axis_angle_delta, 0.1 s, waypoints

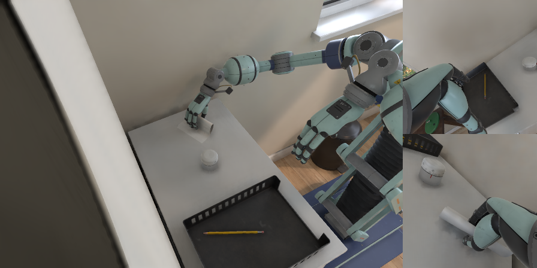R 626 -477 17, 17 6 -98, 92 34 18, 10, tips 15 35 124, 21 60 125, 4 61 125, -13 61 122. L 504 -3 314, 0 0 -100, -100 0 0, 96, tips 15 12 123, 21 -106 124, 4 -106 125, -13 -107 122. Camera 917 274 844, -25 -62 -74, -89 44 -7

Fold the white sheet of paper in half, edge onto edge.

right position: -0.5 -0.3 -0.1; rotation: -0.37 0.93 -0.04 5.9; gripper: 2.0; thumb: 0.0 -0.8 0.1; index: 0.1 0.4 0.1; middle: 0.0 0.4 0.0; ring: 0.0 0.4 0.0
left position: -0.1 0.0 0.1
